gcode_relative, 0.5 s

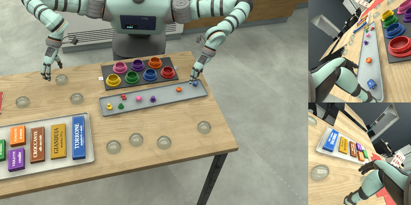R 595 -340 931, 0 0 -100, 90 -43 0, 71, tips 13 -3 105, 18 81 106, 4 81 105. L 521 287 865, 0 0 -100, -82 57 0, 60, tips 13 10 103, 13 -89 104, 5 -38 70. Base. Camera 1514 69 1822, -65 2 -76, -1 100 3

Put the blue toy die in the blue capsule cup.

T2 G91 G1 X0.0 Y1.2 Z-2.6 A0.0 B0.0 C0.0 S45.9
T2 M100 (thumb) 0.0 -12.3 0.7
T2 M100 (index) -0.4 9.7 1.0
